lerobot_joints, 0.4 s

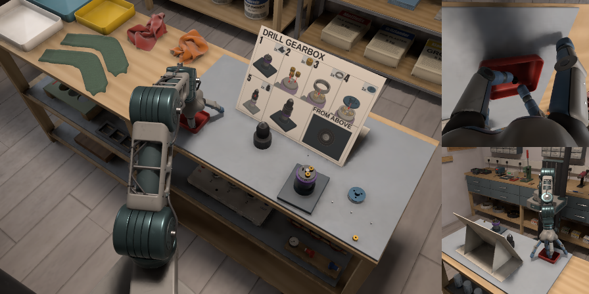R joints -40 12 47 81 -6 32 -11, 657 391 38, 25 23 -94, 69 64 34, 19, tips 0 -20 156, 105 0 152, 0 19 156, -105 0 152. Torso joints 589. Camera 13 -276 1063, 46 39 -80, 59 -81 -6
{"j1.pos": -40.0, "j2.pos": 12.0, "j3.pos": 46.9, "j4.pos": 81.4, "j5.pos": -6.0, "j6.pos": 32.5, "j7.pos": -10.7, "grip.pos": 12, "thumb_x.pos": 0.0, "thumb_y.pos": -19.5, "thumb_z.pos": 156.0, "index_x.pos": 105.1, "index_y.pos": 0.0, "index_z.pos": 152.1, "middle_x.pos": 0.0, "middle_y.pos": 18.9, "middle_z.pos": 156.2, "ring_x.pos": -105.0, "ring_y.pos": 0.0, "ring_z.pos": 151.7, "t1.pos": 588.6}

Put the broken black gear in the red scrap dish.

{"j1.pos": -39.9, "j2.pos": 12.1, "j3.pos": 41.7, "j4.pos": 82.8, "j5.pos": -5.3, "j6.pos": 36.5, "j7.pos": -10.6, "grip.pos": 14, "thumb_x.pos": 0.0, "thumb_y.pos": -21.7, "thumb_z.pos": 156.9, "index_x.pos": 112.2, "index_y.pos": 0.0, "index_z.pos": 147.1, "middle_x.pos": 0.0, "middle_y.pos": 19.9, "middle_z.pos": 156.2, "ring_x.pos": -112.1, "ring_y.pos": 0.0, "ring_z.pos": 147.6, "t1.pos": 588.6}
